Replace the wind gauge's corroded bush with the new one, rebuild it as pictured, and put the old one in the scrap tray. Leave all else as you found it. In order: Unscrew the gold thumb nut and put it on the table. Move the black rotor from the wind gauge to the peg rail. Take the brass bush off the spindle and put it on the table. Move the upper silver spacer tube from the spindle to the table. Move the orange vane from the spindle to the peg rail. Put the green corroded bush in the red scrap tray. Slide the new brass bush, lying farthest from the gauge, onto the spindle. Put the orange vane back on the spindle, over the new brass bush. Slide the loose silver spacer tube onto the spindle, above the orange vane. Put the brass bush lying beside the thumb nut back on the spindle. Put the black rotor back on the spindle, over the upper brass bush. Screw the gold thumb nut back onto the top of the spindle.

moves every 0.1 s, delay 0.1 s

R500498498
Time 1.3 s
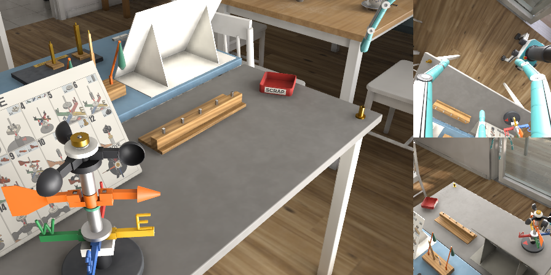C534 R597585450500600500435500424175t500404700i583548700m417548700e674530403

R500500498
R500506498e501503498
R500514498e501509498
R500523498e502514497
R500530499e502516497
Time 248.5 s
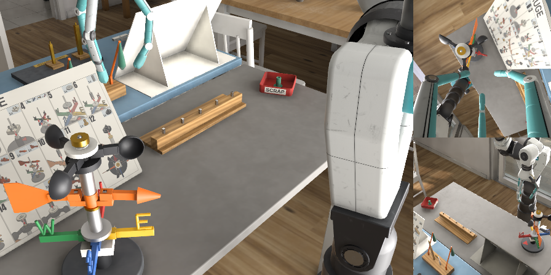C534 R460583427500600500517500598069t500459700i535521699m465521699e538493472

done
